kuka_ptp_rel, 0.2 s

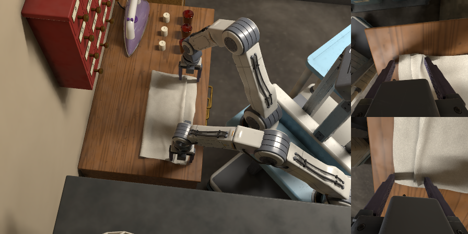R joints 85 26 122 0 33 -130, 310 -545 19, 0 0 -100, 71 -71 0, 64. L joints -58 52 69 0 59 103, 569 -283 19, 0 0 -100, 71 -71 0, 64. Torso joints 730. Camera 926 70 1440, -29 -32 -90, -78 63 2

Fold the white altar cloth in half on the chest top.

R: PTP_REL {A1 -0.17, A2 -0.75, A3 -0.35, A4 0.02, A5 1.09, A6 0.15}
R: GRIP(68.5)
L: PTP_REL {A1 -0.04, A2 -0.18, A3 -0.48, A4 -0.01, A5 0.63, A6 0.04}
L: GRIP(69.0)
